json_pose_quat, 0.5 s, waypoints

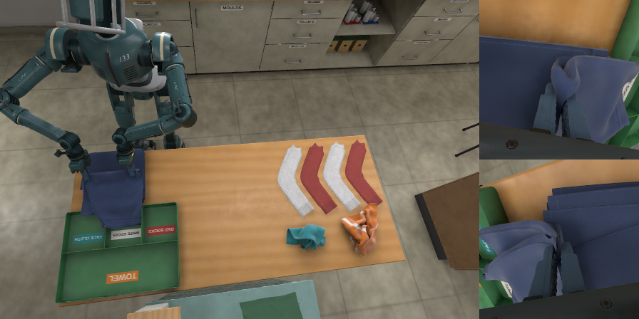R 522 -165 83, 45 4 -89, -89 -8 -46, 7. L 501 41 82, 49 4 -87, 87 8 49, 8. Base. Camera 944 447 1323, -38 9 -92, 3 100 8
{"right": {"position": [0.522, -0.165, 0.083], "rotation": [0.172, -0.717, 0.656, -0.160], "gripper": 0.007}, "left": {"position": [0.501, 0.041, 0.082], "rotation": [0.170, 0.653, 0.714, 0.187], "gripper": 0.008}, "base": [0.000, 0.000, 0.000]}

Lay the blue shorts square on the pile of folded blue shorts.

{"right": {"position": [0.438, -0.173, 0.063], "rotation": [0.229, -0.701, 0.641, -0.211], "gripper": 0.005}, "left": {"position": [0.417, 0.036, 0.063], "rotation": [0.238, 0.632, 0.691, 0.258], "gripper": 0.005}}
